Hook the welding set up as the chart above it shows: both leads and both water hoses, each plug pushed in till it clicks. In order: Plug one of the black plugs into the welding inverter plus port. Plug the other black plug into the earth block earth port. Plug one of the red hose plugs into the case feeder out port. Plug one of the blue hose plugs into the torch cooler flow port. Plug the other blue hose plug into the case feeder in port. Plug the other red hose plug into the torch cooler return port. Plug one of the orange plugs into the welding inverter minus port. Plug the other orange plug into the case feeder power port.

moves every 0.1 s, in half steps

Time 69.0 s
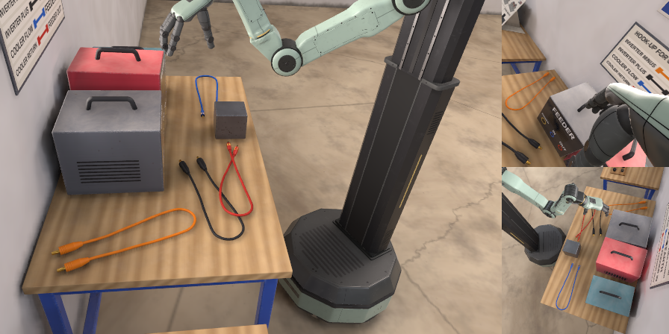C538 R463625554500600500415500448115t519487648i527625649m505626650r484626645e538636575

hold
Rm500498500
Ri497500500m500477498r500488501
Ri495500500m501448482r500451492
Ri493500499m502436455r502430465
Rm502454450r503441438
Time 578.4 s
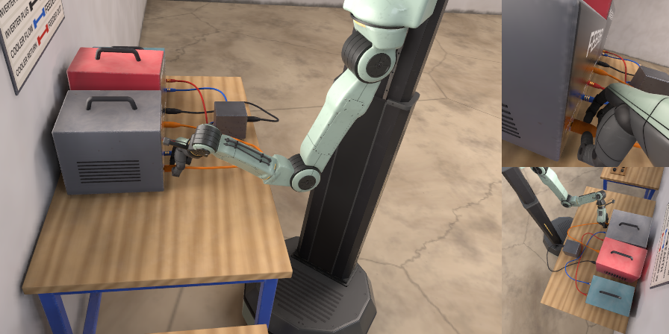C538 R452718521463593496490500599005t517539628i526573631m508554576r487552568e556704510

R479498494
R479498494498498501500
hold
hold
R486498496501498502500t507519490i502480489r500500499
R492498497t507517491i502482490
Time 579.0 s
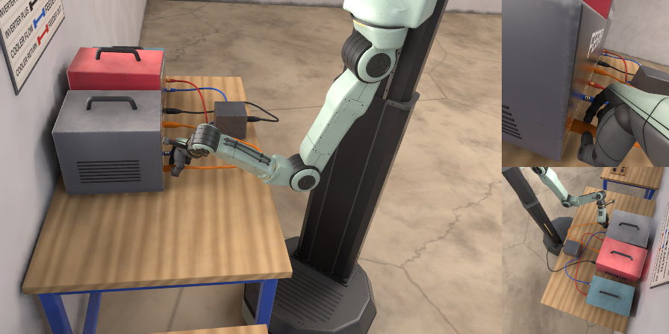C538 R451718521462592496490500599005t517539629i526573631m508554576r486552568e556704509

R496498498t506516492i501483491
R500498497t506515493i501484492
R507500499t506514493i501485492
R511500501
hold
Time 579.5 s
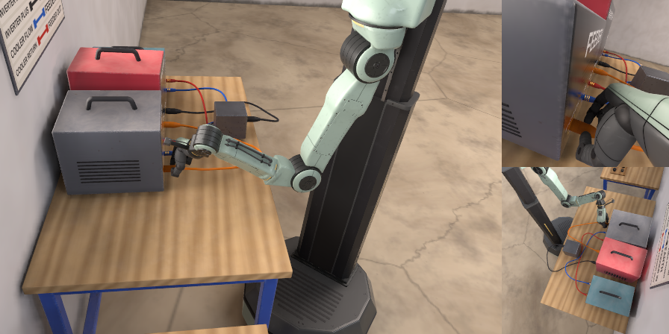C538 R452718520461592496489500599006t520538629i524572631m508554576r487552567e557704510

Ri503486493
R507498502500500497500t504514493
hold
hold
R504500499500500500500
hold
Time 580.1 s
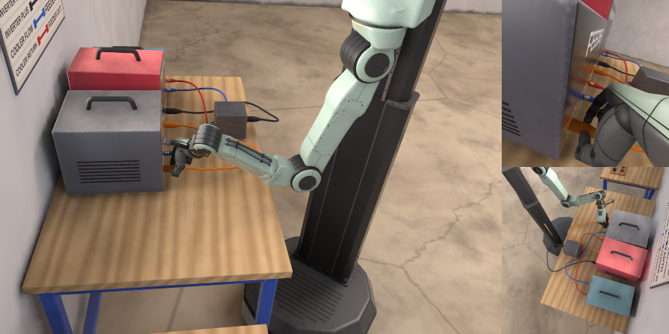C538 R452718521463593496488500599006t521538629i525572631m508554576r487552567e557704510

hold
R500498500
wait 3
R503500500t502510495i501490495
Rt500503499i500497499
Rt500499500i500501500
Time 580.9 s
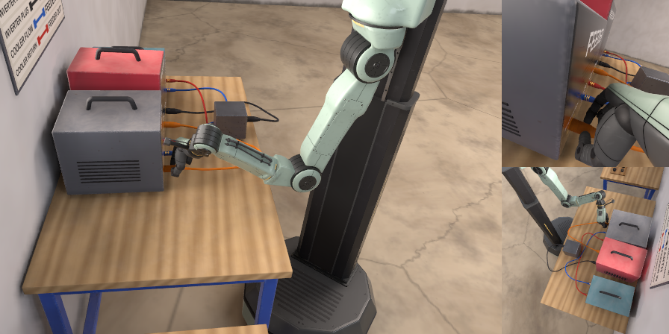C538 R452718521463593496488500599006t521538629i525572631m508554576r487552567e557704510

hold
Rt500499500i500501500
Rt500499500i500501500
Rt500496500i500504500
Rt501493501i499509499m500499504r500498504
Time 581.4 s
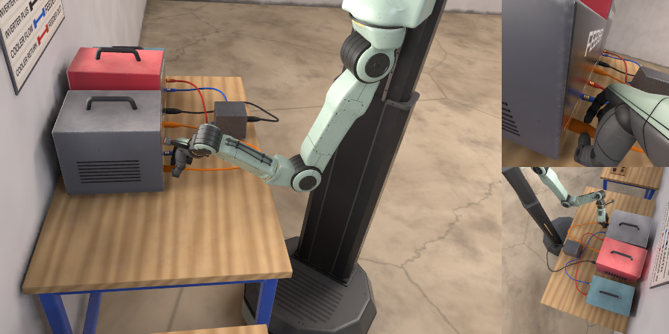C538 R453718521463593496488500599010t521535629i525575632m508554576r487552567e557704510

R500500500500498500500t501491501i498511499m500500507r500498506
Rt501494499m500500507r500499506
Rt501498499i499503500m500500507r500499507
Rm500499506r500499506
Rm500499505r500499505
